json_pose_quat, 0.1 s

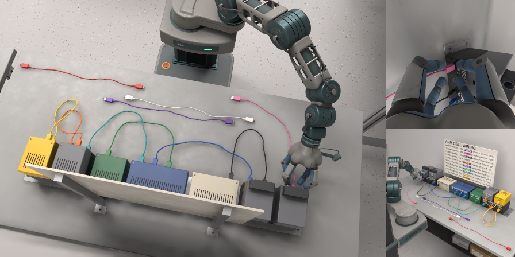R 643 471 64, 68 -4 -73, 45 -76 47, 41, tips 0 -30 157, 31 0 157, 0 30 157, -30 0 157. Base. Camera 927 152 1248, -33 -5 -94, -17 98 1
{"arm": {"position": [0.643, 0.471, 0.064], "rotation": [0.145, 0.875, 0.314, 0.339], "gripper": 0.041, "thumb": [0.000, -0.030, 0.157], "index": [0.031, 0.000, 0.157], "middle": [0.000, 0.030, 0.157], "ring": [-0.030, 0.000, 0.157]}, "base": [0.000, 0.000, 0.000]}

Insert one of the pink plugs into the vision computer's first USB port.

{"arm": {"position": [0.619, 0.467, 0.080], "rotation": [0.164, 0.891, 0.264, 0.330], "gripper": 0.042, "index": [0.035, 0.000, 0.158], "middle": [0.000, 0.030, 0.158], "ring": [-0.029, 0.000, 0.157]}}
